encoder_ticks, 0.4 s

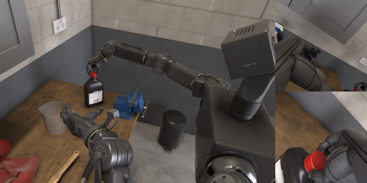R joints 81 47 -70 44 80 -57 -5, 687 -455 226, 0 0 -100, 100 0 0, 31, tips 13 17 104, 20 61 105, 4 60 105, -9 36 47, -18 35 43. L joints 44 43 -25 136 45 -59 112, 486 64 434, 24 -95 -19, -97 -24 -1, 81, tips 13 10 103, 18 -89 104, 3 -89 105, -11 -90 102, -24 -88 86. Torso joints 855. Camera 270 478 823, 13 -81 -57, -97 -23 11
2969,2581,1247,2547,2953,1397,1988,31,13,17,104,20,61,105,4,60,105,-9,36,47,-18,35,43,2545,2537,1759,3597,2556,1376,3318,81,13,10,103,18,-89,104,3,-89,105,-11,-90,102,-24,-88,86,855

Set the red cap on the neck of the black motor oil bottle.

2964,2577,1248,2541,2953,1402,1985,16,16,51,92,17,42,100,4,43,98,-9,36,47,-18,35,42,2546,2536,1758,3595,2556,1376,3317,81,13,10,103,18,-89,104,3,-89,105,-11,-90,102,-24,-88,86,855
